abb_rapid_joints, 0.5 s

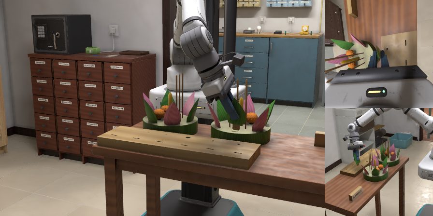R joints -26 44 80 32 66 -77, 561 367 112, -30 39 -87, 95 1 -33, 10. Torso joints 455. Base. Camera 1622 672 388, -87 -43 -23, -44 90 -1
MoveAbsJ [-26.2,44.4,80.1,32.1,65.8,-76.6], vmax, fine, tool0;
g_MoveTo 10.0;
Set_torso [455.0];
Set_base [0.0,0.0,0.0];

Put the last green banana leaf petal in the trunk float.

MoveAbsJ [-27.0,37.5,94.9,34.1,58.8,-81.6], vmax, fine, tool0;
g_MoveTo 8.0;
